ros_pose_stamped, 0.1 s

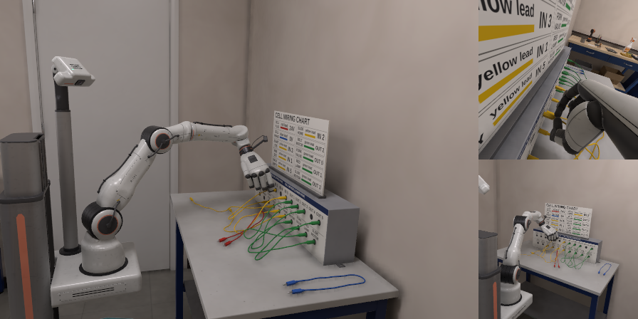R 749 46 129, 34 -4 -94, -13 -99 -1, 0, tips 25 56 155, 29 76 158, 9 63 95, -14 59 84, -31 58 76. Base. Camera 66 -1282 573, 37 91 -20, 93 -37 4
pose: {position: {x: 0.7494, y: 0.0456, z: 0.1286}, orientation: {x: 0.983, y: -0.067, z: 0.173, w: 0.008}}
gripper: {position: 0.0000}
thumb: {thumb_x: 0.0253, thumb_y: 0.0559, thumb_z: 0.1549}
index: {index_x: 0.0293, index_y: 0.0764, index_z: 0.1584}
middle: {middle_x: 0.0094, middle_y: 0.0625, middle_z: 0.0946}
ring: {ring_x: -0.0143, ring_y: 0.0589, ring_z: 0.0842}
little: {little_x: -0.0309, little_y: 0.0576, little_z: 0.0762}
base: {forward: 0.0000, left: 0.0000, turn_left: 0.000}

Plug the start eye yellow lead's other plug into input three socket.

pose: {position: {x: 0.7554, y: 0.0463, z: 0.1292}, orientation: {x: 0.983, y: -0.060, z: 0.173, w: 0.009}}
thumb: {thumb_x: 0.0251, thumb_y: 0.0595, thumb_z: 0.1519}
index: {index_x: 0.0279, index_y: 0.0714, index_z: 0.1528}
middle: {middle_x: 0.0089, middle_y: 0.0620, middle_z: 0.0990}
ring: {ring_x: -0.0143, ring_y: 0.0584, ring_z: 0.0878}
little: {little_x: -0.0299, little_y: 0.0561, little_z: 0.0793}
base: {forward: 0.0003, left: 0.0000, turn_left: 0.000}
